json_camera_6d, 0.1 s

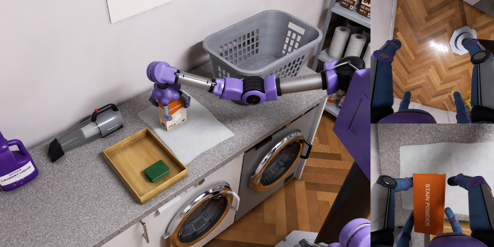R -64 -88 1688, 16 45 88, -12 89 -44, 110, tips 0 -64 179, 65 0 179, 0 65 179, -65 0 179. L 398 446 961, 3 70 71, -23 -69 69, 195, tips 0 110 179, 110 0 179, 0 -110 179, -110 0 179. Camera 1266, -3 -70 -71
{"right": {"position": [-0.064, -0.088, 1.688], "rotation": [0.980, 0.033, -0.195, -0.118, 0.890, -0.440], "gripper": 0.110, "thumb": [0.000, -0.064, 0.179], "index": [0.065, 0.000, 0.179], "middle": [0.000, 0.065, 0.179], "ring": [-0.065, 0.000, 0.179]}, "left": {"position": [0.398, 0.446, 0.961], "rotation": [-0.973, 0.183, -0.142, -0.230, -0.689, 0.687], "gripper": 0.195, "thumb": [0.000, 0.110, 0.179], "index": [0.110, 0.000, 0.179], "middle": [0.000, -0.110, 0.179], "ring": [-0.110, 0.000, 0.179]}}

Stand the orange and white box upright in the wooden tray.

{"right": {"position": [-0.064, -0.088, 1.688], "rotation": [0.980, 0.033, -0.195, -0.118, 0.890, -0.440], "gripper": 0.101, "thumb": [0.000, -0.059, 0.179], "index": [0.060, 0.000, 0.179], "middle": [0.000, 0.060, 0.179], "ring": [-0.060, 0.000, 0.179]}, "left": {"position": [0.398, 0.446, 0.961], "rotation": [-0.973, 0.183, -0.142, -0.230, -0.689, 0.687], "gripper": 0.195, "thumb": [0.000, 0.110, 0.179], "index": [0.110, 0.000, 0.179], "middle": [0.000, -0.110, 0.179], "ring": [-0.110, 0.000, 0.179]}}
